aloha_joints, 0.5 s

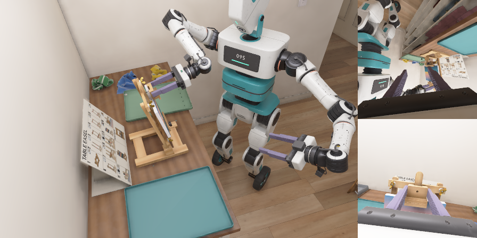R joints 130 16 -121 109 52 -98 119, 593 -184 371, 83 -51 -22, -52 -85 0, 63. L joints 62 62 -48 60 -41 106 -74, 465 329 236, -10 -92 -38, 98 -1 -22, 70. Torso joints 386. Base. Camera 1165 546 1042, -51 -52 -69, -65 75 -9
[1.090, 1.082, -0.840, 1.056, -0.710, 1.844, -1.288, 0.54, 2.273, 0.287, -2.116, 1.911, 0.914, -1.715, 2.070, 0.49, 0.386, 0.000, 0.000, 0.000]

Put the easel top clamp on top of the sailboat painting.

[1.090, 1.082, -0.840, 1.056, -0.710, 1.844, -1.288, 0.54, 2.263, 0.298, -2.123, 1.897, 0.898, -1.698, 2.066, 0.45, 0.386, 0.000, 0.000, 0.000]
